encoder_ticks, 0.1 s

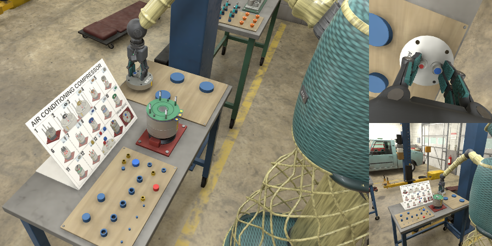R joints 113 43 18 84 125 40 -56, 776 -522 67, 1 0 -100, 93 -36 1, 52. Torso joints 828. Camera 567 762 991, -2 -72 -69, -100 -4 7
3336,2534,2252,2999,3466,2505,1414,52,828

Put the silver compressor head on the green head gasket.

3403,2530,2229,3055,3458,2519,1446,43,828
